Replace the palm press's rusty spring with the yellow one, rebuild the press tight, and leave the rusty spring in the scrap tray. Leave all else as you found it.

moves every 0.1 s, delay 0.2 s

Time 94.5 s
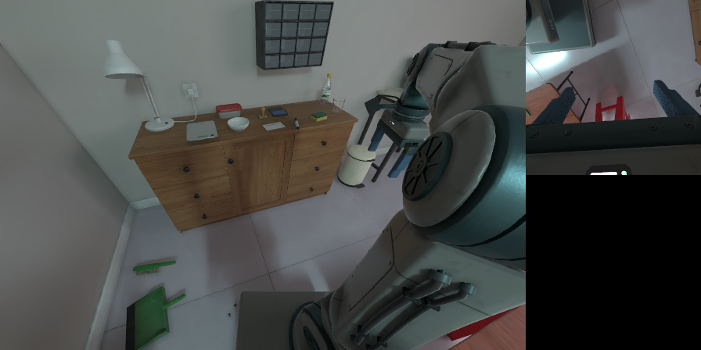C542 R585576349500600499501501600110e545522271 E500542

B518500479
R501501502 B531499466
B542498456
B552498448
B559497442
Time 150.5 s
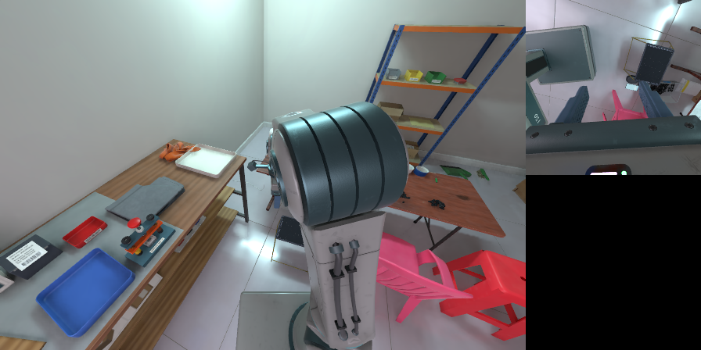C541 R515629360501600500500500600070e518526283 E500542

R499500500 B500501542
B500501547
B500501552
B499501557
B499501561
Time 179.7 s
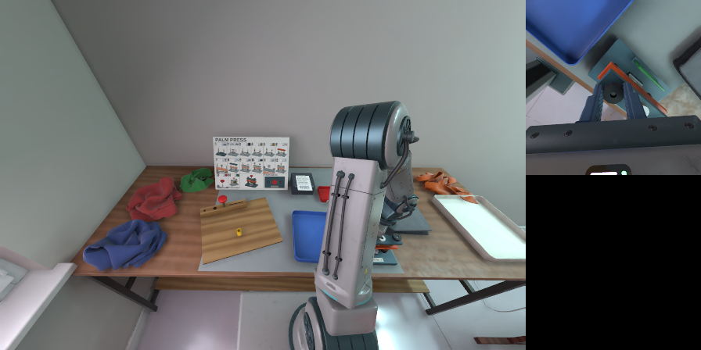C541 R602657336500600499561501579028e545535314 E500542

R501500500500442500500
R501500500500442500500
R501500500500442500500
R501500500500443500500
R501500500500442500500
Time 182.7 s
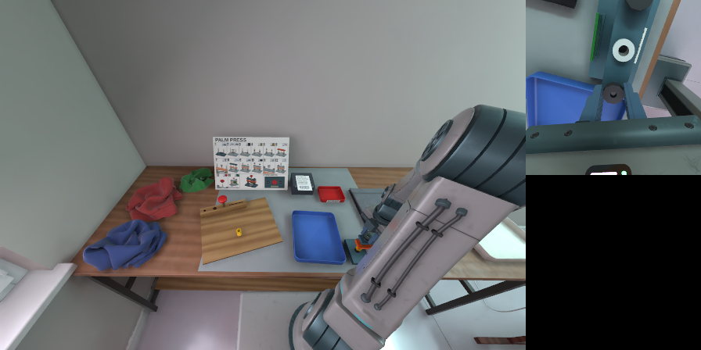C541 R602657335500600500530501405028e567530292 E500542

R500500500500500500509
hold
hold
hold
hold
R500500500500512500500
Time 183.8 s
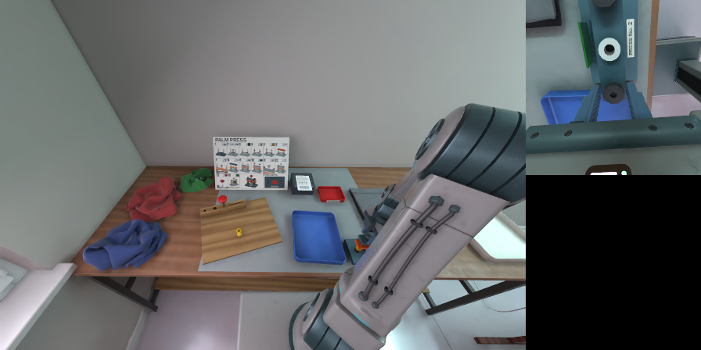C541 R602657335500600501491501400037e566530293 E500542

R500500500499555500500
R500500500500555500500
R500500500500556500500
R500500500500556500500
R500500500500555500500
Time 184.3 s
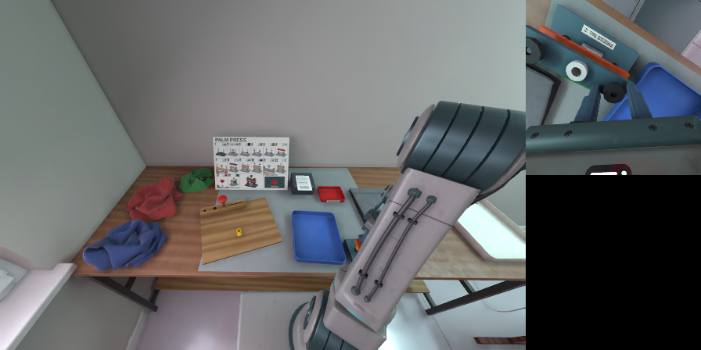C541 R602657335500600500413500452037e562530297 E500542

R500500500500555500500
R500500499500555500500
R500500500500556500500e488503511
R500500500500556500500
R500500501500555500500
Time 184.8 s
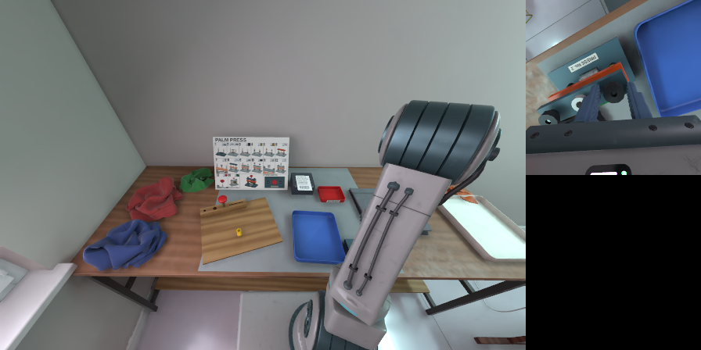C541 R602657335500600500411500546037e558530301 E500542

R500500500500555500500
R500500500500555500500
R500500500500555500500
R500500500500555500500
R500500500500555500500
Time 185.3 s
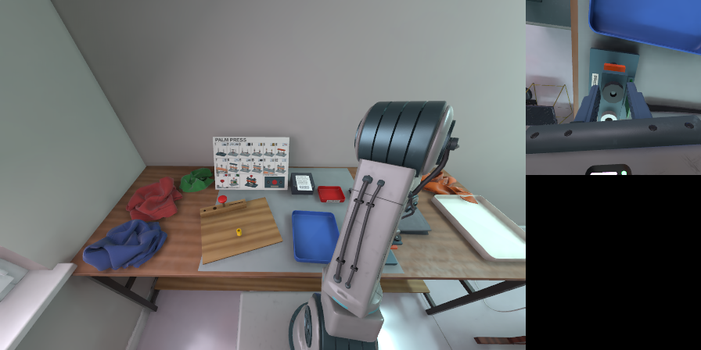C541 R602657336500600500488500599037e552532307 E500542

R500500499500556500500e483508516
R500500500500556500500
R500500500500555500500
R500500500500555500500
R500500500500555500500
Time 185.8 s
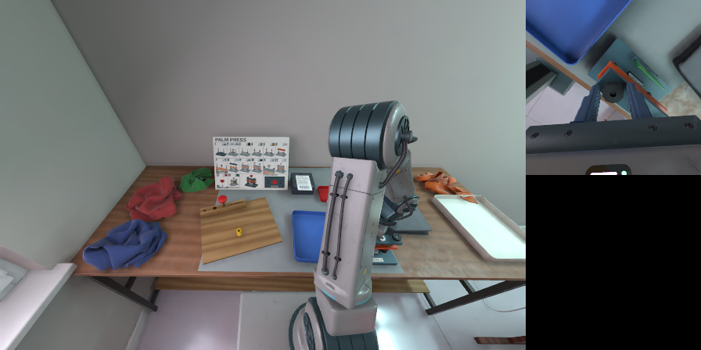C541 R602657335500600500576500565037e544535314 E500542

R499500500500555500500
R499501500500555500500
R500501500500555500500
R500500500500555500500
R500500500500555500500
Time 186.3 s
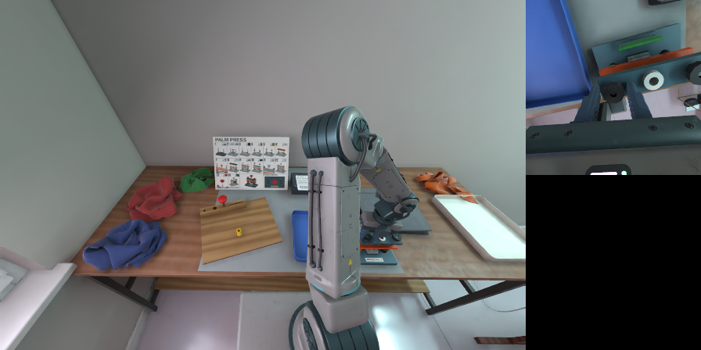C541 R602657335500600500597500474037e536542323 E500542

R500500500500554500500e482523522
R500500500500546500500
R500500500500534500500
R500500499500519500500
hold
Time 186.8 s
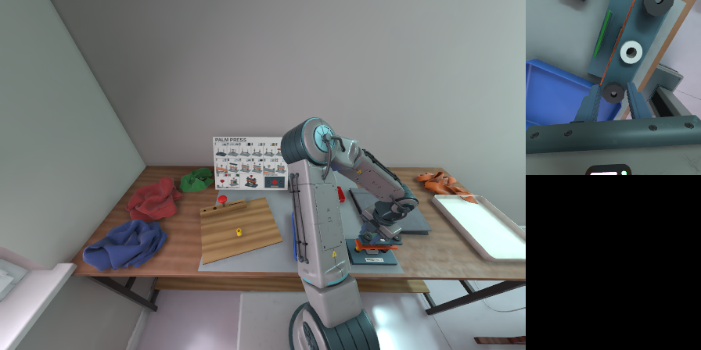C541 R602657335500600500540501408037e527552332 E500542

hold
hold
R501500500500500500464
hold
hold
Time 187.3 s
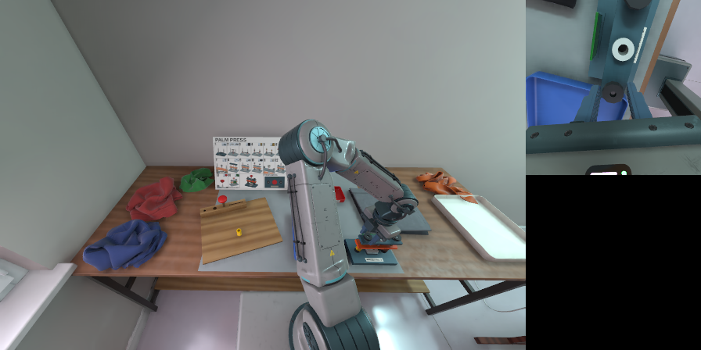C541 R602657335500600500530501405035e526554334 E500542

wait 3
R500500500500488500500
R500500500499475500500
R500500500499460500500
R500500500500451500500
R500500500500446500500
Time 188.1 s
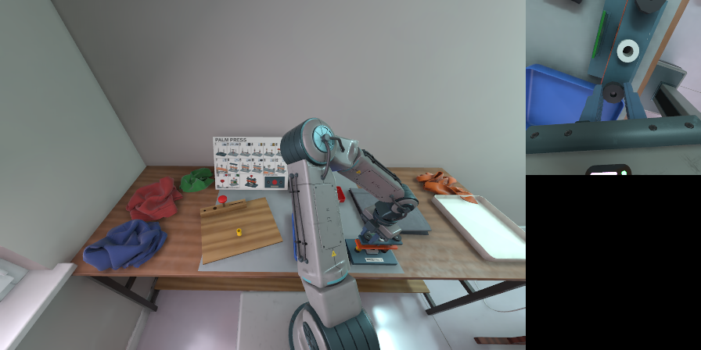C541 R602657335500600500545500411028e527552333 E500542

R500500500500445500500
R500500500500444500500
R500500500500444500500
R500500500500445500500
R500499500500445500500
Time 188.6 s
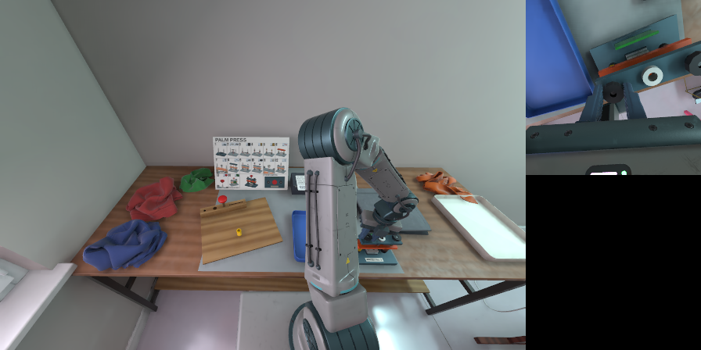C541 R602657335500600500598500482028e535542323 E500542

R500499500500445500500
R500499500500444500500
R500499500500444500500
R500499500500445500500
R500499500500445500500
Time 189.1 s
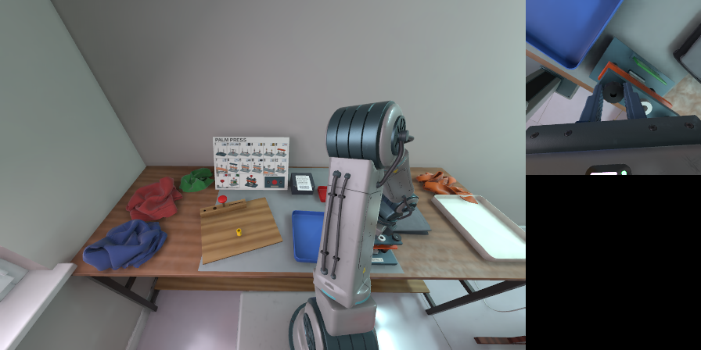C541 R602657335500600499570500571028e544535314 E500542

R500499500500445501500
R500499500500445501500e511496489
R500499500500445500500
R500499500500444500500
R500499500500444500500
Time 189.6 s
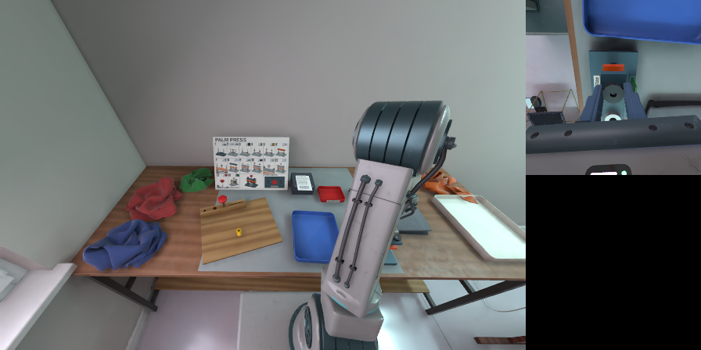C541 R602657335500600500480500598028e551532306 E500542

R500499500500445500500
R500499500500445500500
R500499500500445500500
R500499500500445500500
R500499500500444500500
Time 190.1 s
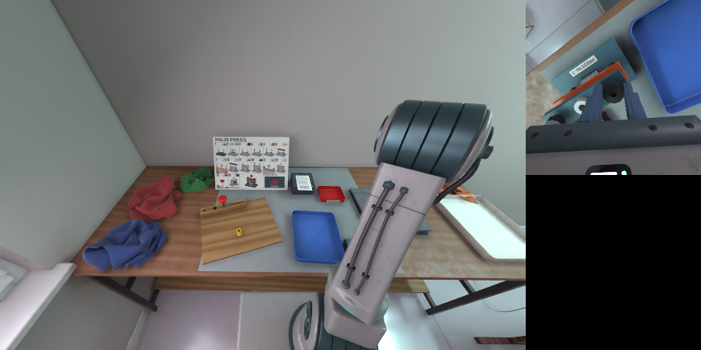C541 R602657335500600500408500538027e557530301 E500542

R500499499500444500500
R500499499500445500500
R501499499500445500500
R501499499500445500500
R501498499500444500500
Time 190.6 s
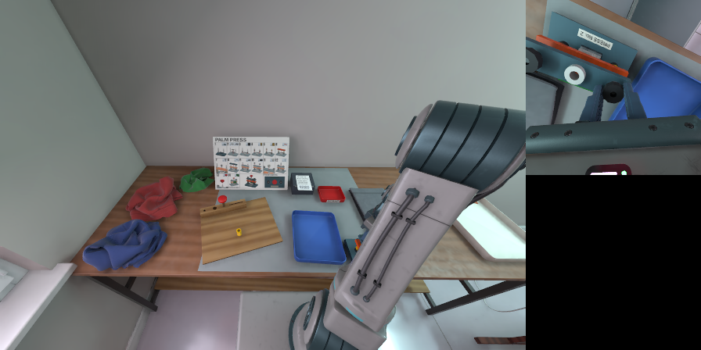C541 R602657335500600501417500445027e562530296 E500542

R501498499500444500500
R501498499500446500500
R501498500500455500500
R500499500500466500500
R500499500500481500500
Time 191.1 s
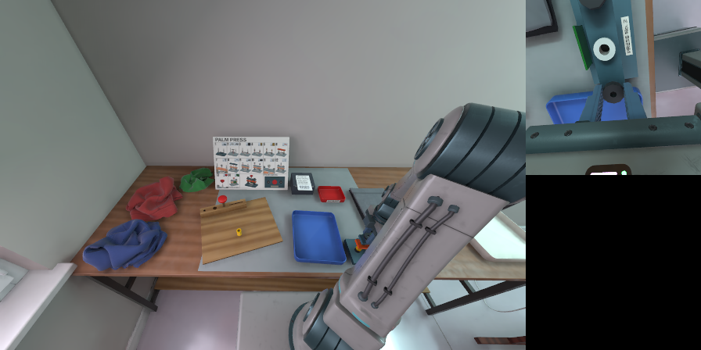C541 R602657335499600500499500400027e566529293 E500542

hold
hold
hold
R501499499500500500515
R501499499500500500509
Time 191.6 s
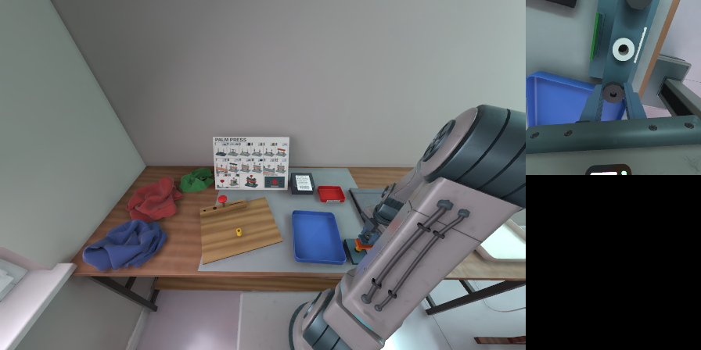C541 R602657335499600500530500405027e567529292 E500542

R500499500
hold
hold
hold
R500500499500512500500
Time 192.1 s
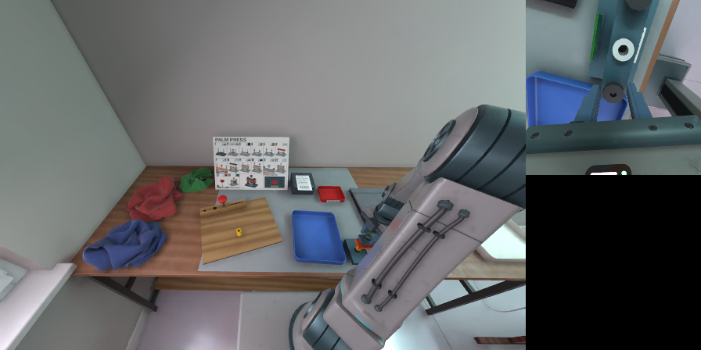C541 R602656335499600500530500405036e567529291 E500542

R500500499500525500500
R500500500500539500500
R500500500500549500500e490500509
R500500501500554500500
R500500501500555500500
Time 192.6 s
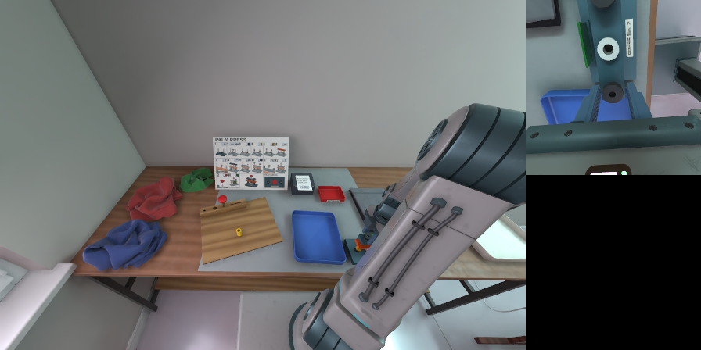C541 R602656335499600500491500400036e566529292 E500542

R500500500500556500500
R500499500499556500500
R499499500499555500500
R500500500500555500500
R500501499500555500500
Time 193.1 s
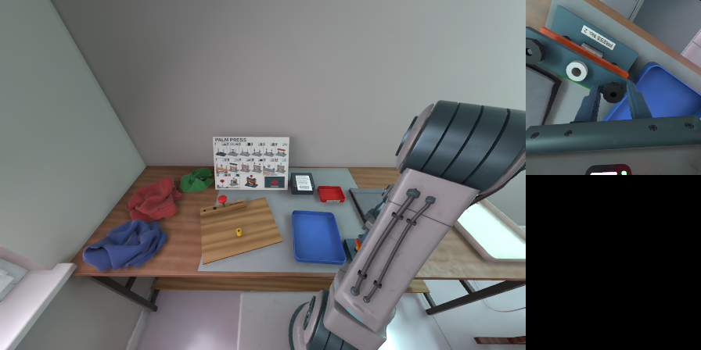C541 R602656335500600500412500452036e561529297 E500542

R500500500500555500500
R500500501500555500500
R500500500500556500500
R500500500500556500500
R500500500500556500500
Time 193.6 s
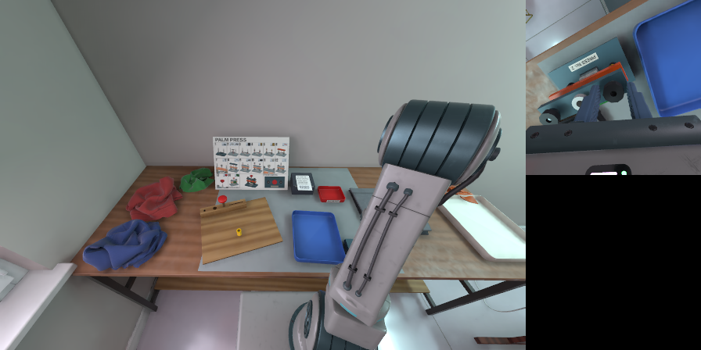C541 R602656335500600500411500545036e557530301 E500542

R500501500500555500500e487504514
R500501500500555500500
R500500500500555500500
R500500500500555500500
R500500500500555500500
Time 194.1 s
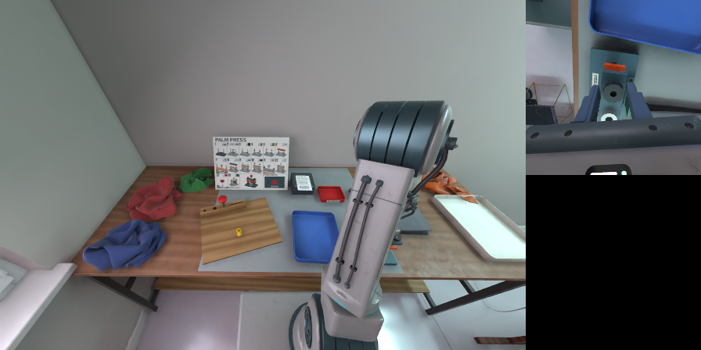C541 R602657335500600500488500599036e551532306 E500542

R499500500500555500500
R500500500500556500500
R500500500500556500500
R500500500500555500500
R500500500500555500500e481513519
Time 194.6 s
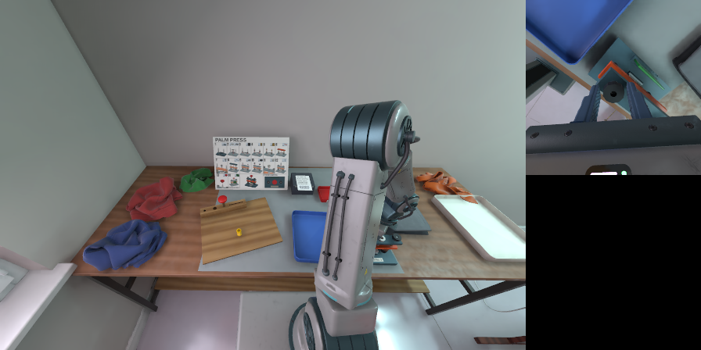C541 R602657335500600499576500565036e544535313 E500542

R500501500500555500500
R500501501500555500500
R500500500500555500500
R500500499500555500500
R500500500500555500500
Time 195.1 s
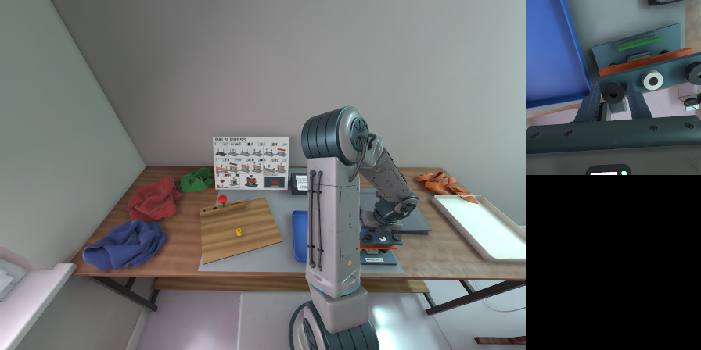C541 R602657335499600500597500474036e535542323 E500542

R501500500500554500500
R501500500500546500500
R500500500500534500500
R500500500499519500500
R500500500
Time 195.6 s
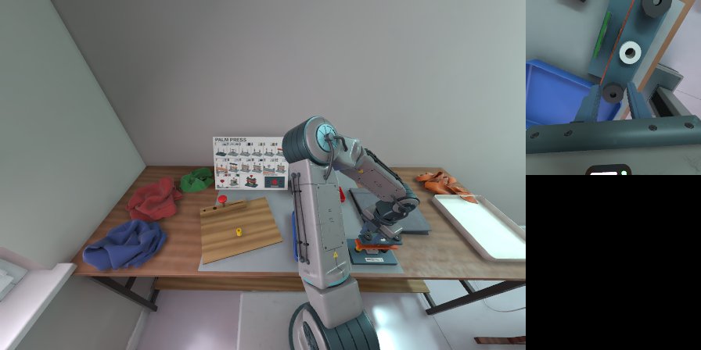C541 R602656335499600500540501408036e528551332 E500542

hold
hold
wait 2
R500500500500500500464
hold
hold
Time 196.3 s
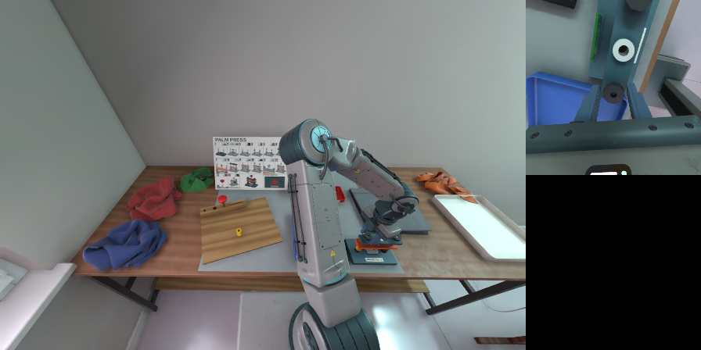C541 R602656335500600500530500405036e526553333 E500542

hold
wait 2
R500500500500488500500
R500500500500475500500
R500500500500461500500e509486488
R500500500500451500500
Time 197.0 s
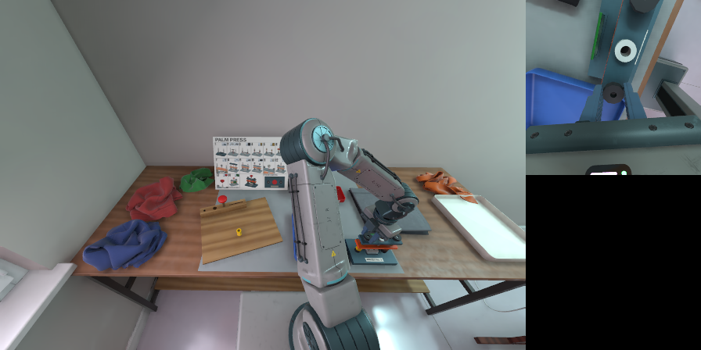C541 R602656335500600500540500408027e527552333 E500542

R500500500500446500500
R500500500500445500500
R500500499500444500500
R501500499500444500500
R501500499500445500500
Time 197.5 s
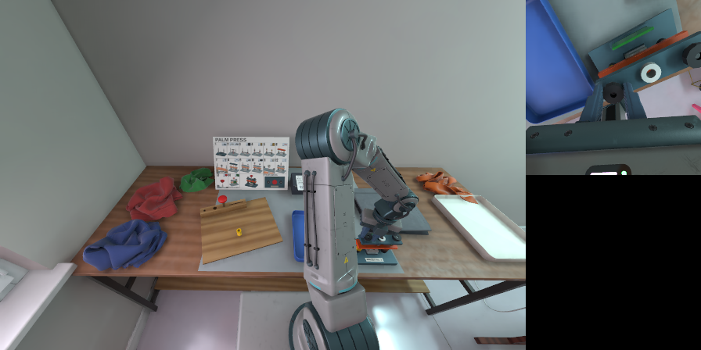C541 R602656336500600499596500472027e533544325 E500542

R501500499500445500500
R501500499500445500500
R501500499500444500500
R501500499500445500500
R501499499500445500500e513493487
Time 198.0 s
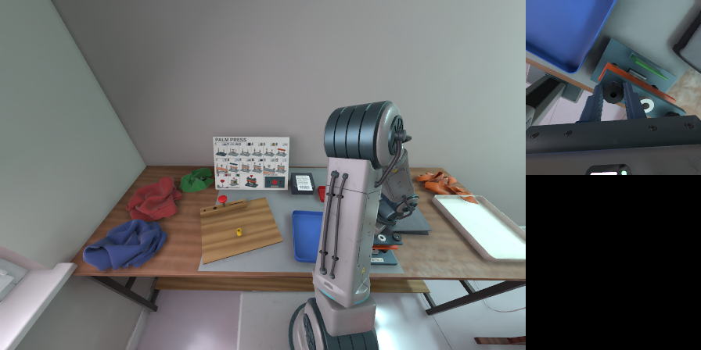C541 R602656336500600500577500564027e543536315 E500542

R501500499500445500500
R501500499500444500500
R501499499500444500500
R501499500500445500500
R501499500500445500500
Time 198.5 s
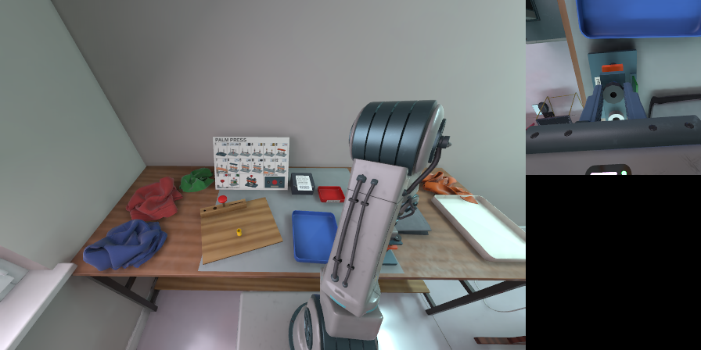C541 R602656335500600500489500599027e550532307 E500542

R501499500500445500500
R501499500500445500500
R501499500500445500500
R501499500500444500500
R501499501500444500500
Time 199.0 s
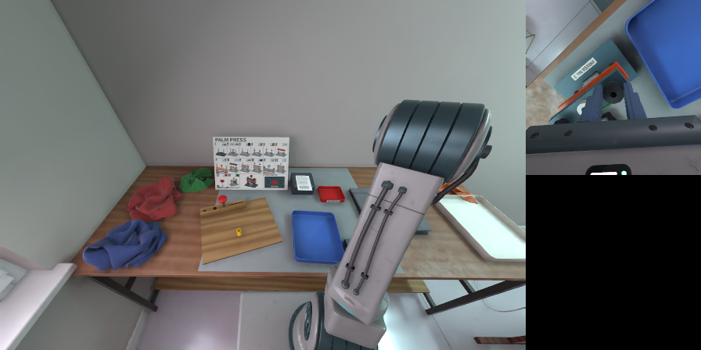C541 R602656335500600500412500547027e556530302 E500542

R501499501500445500500
R500499500500445500500
R500499501500445500500
R500499501500445500500
R500499501500444500500
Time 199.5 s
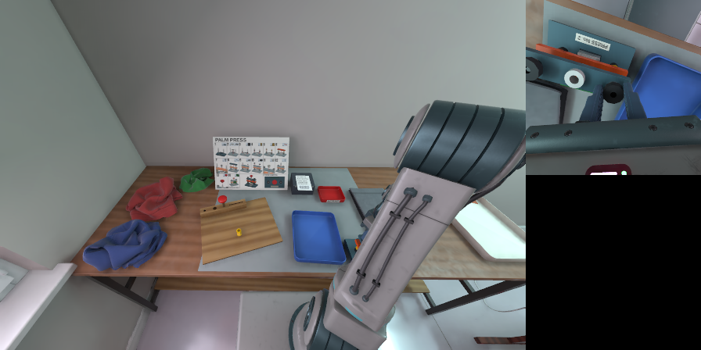C541 R602656335500600500412500453027e561530297 E500542

R500499500500444500500
R500499500500444500500
R500499500500446500500
R500499500500455500500e503500496
R500499500500466500500
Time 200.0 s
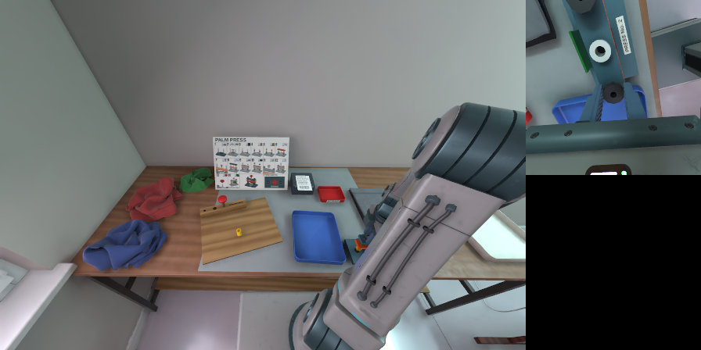C541 R602656335500600500490500401027e565529293 E500542

R500499500500481500500
hold
hold
hold
R500499500500500500514
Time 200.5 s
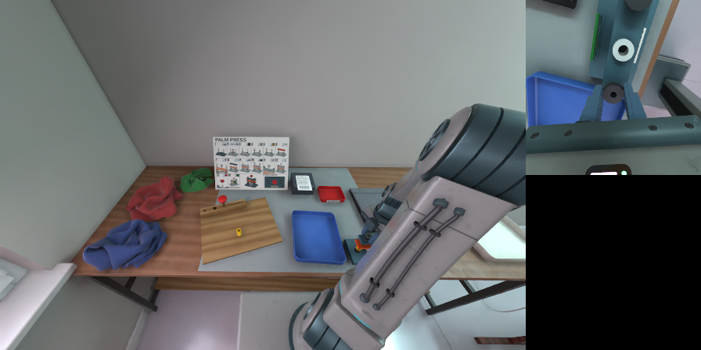C541 R602656335500600500530500405027e566529292 E500542

R500499500500500500509
R500499500
hold
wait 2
R500500500500512500500
R500500500500525500500
